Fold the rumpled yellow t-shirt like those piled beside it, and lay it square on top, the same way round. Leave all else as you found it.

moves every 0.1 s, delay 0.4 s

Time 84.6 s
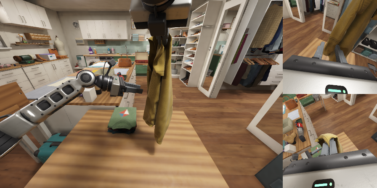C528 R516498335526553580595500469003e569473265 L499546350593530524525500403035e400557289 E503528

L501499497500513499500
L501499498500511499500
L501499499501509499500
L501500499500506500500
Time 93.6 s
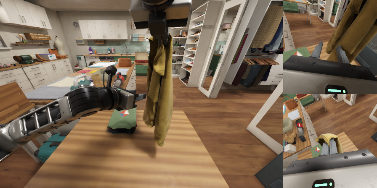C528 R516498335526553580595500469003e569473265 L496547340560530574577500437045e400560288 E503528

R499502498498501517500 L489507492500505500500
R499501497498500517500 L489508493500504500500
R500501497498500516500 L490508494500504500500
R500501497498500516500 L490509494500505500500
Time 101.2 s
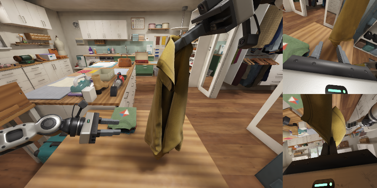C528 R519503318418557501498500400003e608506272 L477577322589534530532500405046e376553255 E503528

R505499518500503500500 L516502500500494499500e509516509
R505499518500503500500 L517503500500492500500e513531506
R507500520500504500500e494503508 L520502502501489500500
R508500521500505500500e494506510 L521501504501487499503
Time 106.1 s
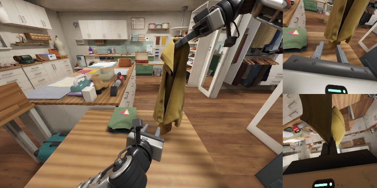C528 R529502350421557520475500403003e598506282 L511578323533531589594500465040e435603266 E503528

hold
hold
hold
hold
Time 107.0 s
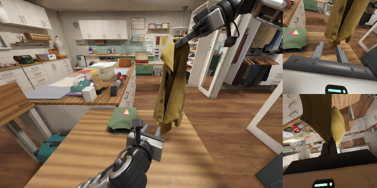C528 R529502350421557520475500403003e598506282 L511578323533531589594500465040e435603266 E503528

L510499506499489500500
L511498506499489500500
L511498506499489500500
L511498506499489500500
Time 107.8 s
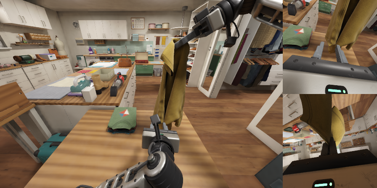C528 R529502350421557520475500403003e598506282 L518577327510533594599499490038e455602268 E503528

L504499502500496500500
hold
hold
hold
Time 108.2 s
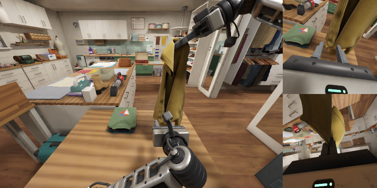C528 R529502350421557520475500403003e598506282 L522577330495534594600500505041e466599269 E503528

hold
L500494501
L500487501
L500480501
L500476501501501500504e507491510
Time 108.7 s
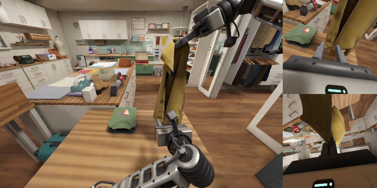C528 R529502350421557520475500403003e598506282 L523576331492534594600500509036e468598269 E503528

L500474502502502500500e506490511
L500475503502502500497e506490510
L500481504
L500488505501501500500
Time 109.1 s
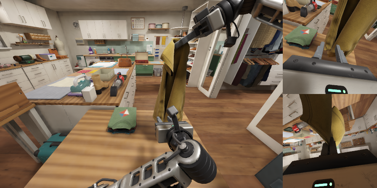C528 R529502350421557520475500403003e598506282 L523571331492534594600500509036e471596270 E503528

L499493512501502500500
L499496520
L500497524500502500500
L500497525
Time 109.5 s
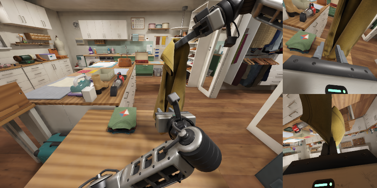C528 R529502350421557520475500403003e598506282 L523561332494532595600500506037e473592275 E503528

L499499521
L499500515501501500500
L499499507
hold
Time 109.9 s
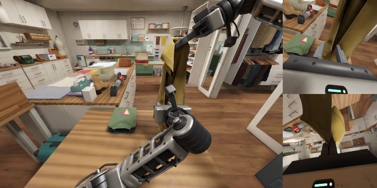C528 R529502350421557520475500403003e598506281 L523559340496531595600500504037e472590277 E503528

L500500500
hold
hold
hold
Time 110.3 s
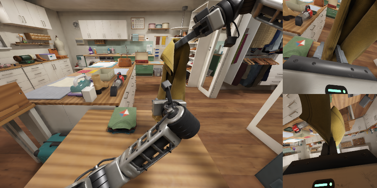C528 R529502350421557520475500403003e598506281 L522558346498531595600500503037e471589279 E503528

hold
hold
hold
hold
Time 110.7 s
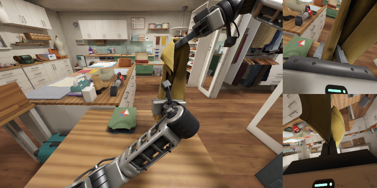C528 R529502350421557520475500403003e598506282 L522558347498531595600500503037e471589279 E503528

hold
hold
hold
hold
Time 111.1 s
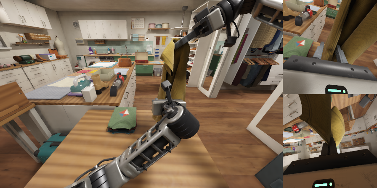C528 R529502350421557520475500403003e598506282 L522558346498531595600500503037e471589279 E503528

hold
hold
hold
hold
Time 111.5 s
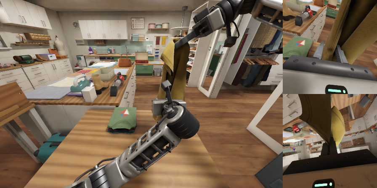C528 R529502350421557520475500403003e598506282 L522558346498531595600500503037e471589279 E503528

hold
hold
hold
hold
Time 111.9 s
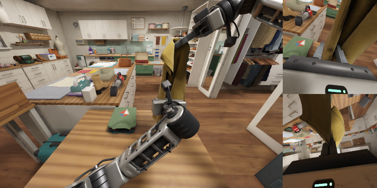C528 R529502350421557520475500403003e598506282 L522558346498531595600500503037e471589279 E503528

hold
hold
hold
hold
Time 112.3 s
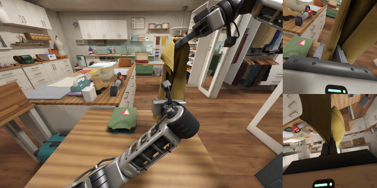C528 R529502350421557520475500403003e598506282 L522558346498531595600500503037e471589279 E503528

hold
hold
hold
hold
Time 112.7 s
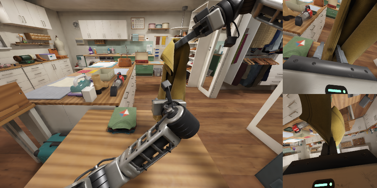C528 R529502350421557520475500403003e598506282 L522558346498531595600500503037e471589279 E503528

hold
hold
hold
hold
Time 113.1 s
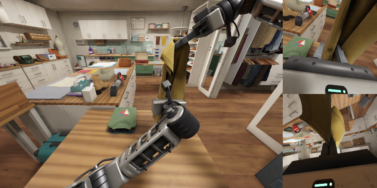C528 R529502350421557520475500403003e598506282 L522558346498531595600500503037e471589279 E503528

hold
L500503499
L500506498
L500510498
L500512498500501500500
L500515498
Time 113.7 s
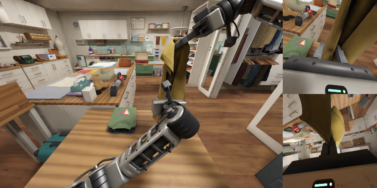C528 R529502350421557520475500403003e598506282 L522558346498531595600500503037e471589279 E503528

L500517498500501500500e491507496
L500518498e490507496
L500519498500501500500
L501519497
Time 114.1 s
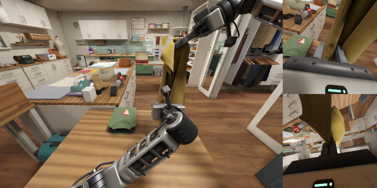C528 R529502350421557520475500403003e598506282 L522563345498531595600500502037e470591278 E503528

L500518497500501500500
L500516497
L500514497499501500500
L501511498
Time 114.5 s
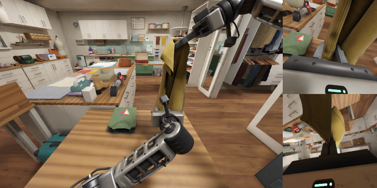C528 R529502350421557520475500403003e598506282 L522571345500531595600500501037e466594275 E503528

L501507499
hold
hold
hold
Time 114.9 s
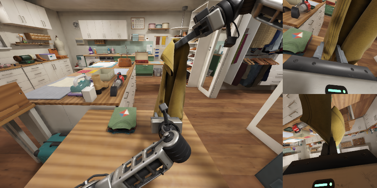C528 R529502350421557520475500403003e598506282 L523578343501531595600500499037e463597272 E503528

hold
L500500499500500500494
L500502498
L500503498500500500490
L500503498
L500502498500500500503
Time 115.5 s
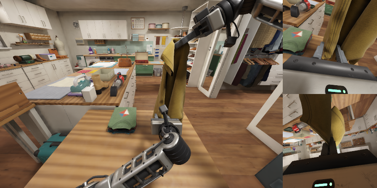C528 R529502350421557520475500403003e598506282 L523579343501531595600500499037e463598272 E503528

hold
hold
L500500500500500500490
L500500500500500500490
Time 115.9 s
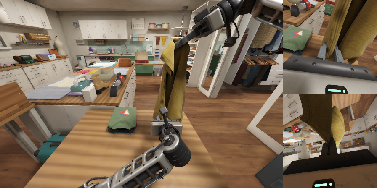C528 R529502350421557520475500403003e598506282 L523580342501531595600500499023e463598271 E503528

hold
hold
L500500499500500500493
hold
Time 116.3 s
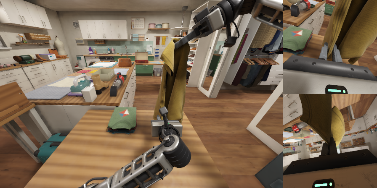C528 R529502350421557520475500403003e598506282 L523580342501531595600500499016e462598271 E503528

L500500500
hold
L500500500500500500495
L500500500
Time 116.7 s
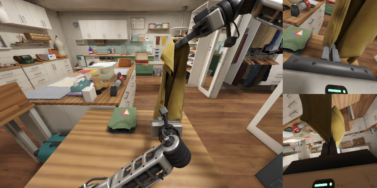C528 R529502350421557520475500403003e598506282 L523580342501531595600500499007e462599271 E503528

hold
hold
hold
hold
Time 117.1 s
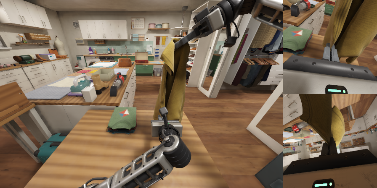C528 R529502350421557520475500403003e598506282 L523580342501531595600500499003e462599271 E503528

R502500499 L497499500499502501500
R505501497 L494498500498504501500
R508501495500499500500 L491497500496506502500
R510502494 L489497500495508503500
R511503493500498500500 L486495499493510503500e482499508
R512504492500498500500 L484494498492511504500
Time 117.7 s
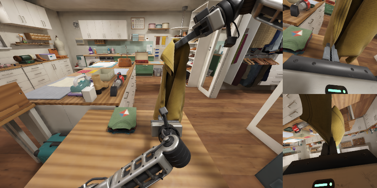C528 R530502350421557520475500403003e598506281 L522580342502532595600500498003e462599271 E503528

R512504491500498500500 L484492496492512504500
R512503490500498500500 L484491495492512504500
R511504490 L484490495492511504500
R511506491499498500500e509501491 L484491495492511504500
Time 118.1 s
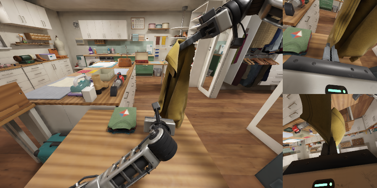C528 R534503348420557519477500403003e602508279 L517579342511539591599503486003e456599273 E503528

R510506491e509502491 L485491494492512504500
R509505491500498500500 L485490494492512504500
R509506491500498500500 L485489494493512505500
R509507491500498500500 L486489494495512506500
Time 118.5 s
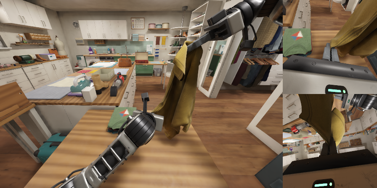C528 R539505344420557517479500402003e606510276 L510575340524551583595506468003e449597276 E503528

R508507490500497500500 L486488491496512506500
R508507490 L485487489496512506500
R507508489500498500500 L484486489496513507500e486484516
R508508489500497500500 L484486489496513507500e480479518
